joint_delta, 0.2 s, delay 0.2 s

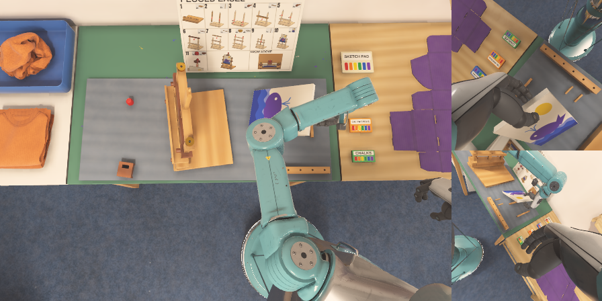R joints 95 19 -68 118 88 -99 50, 325 -20 380, -23 -26 -94, 63 70 -35, 32, tips 15 24 124, 24 71 125, 6 71 125. L joints 65 39 -63 85 62 -103 -27, 462 309 179, -29 66 -69, -29 63 72, 33, tips 15 -23 124, 23 -71 125, 7 -71 125. Torso joints 387. Base. Camera 77 421 1154, 16 8 -98, 49 -87 0

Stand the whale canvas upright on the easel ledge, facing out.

R500500500500500500500501t500500500i500501500m500500500 L456686599618641589438499t500499500i500500500m500501500 B500500500
